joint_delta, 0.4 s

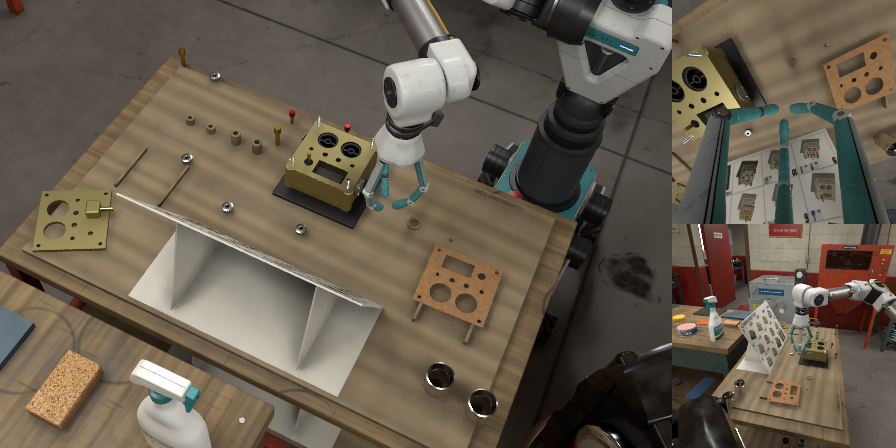R joints 143 38 -113 94 118 -90 9, 673 -208 139, 0 -1 -100, 75 66 -1, 20, tips 0 -16 199, 14 9 200, -14 8 200. Torso joints 154. Base. Camera 1451 65 1250, -51 -24 -83, -51 86 7

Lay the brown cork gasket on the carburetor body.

R466376489472519579741503t500498501i501500500m498500500 B500500500
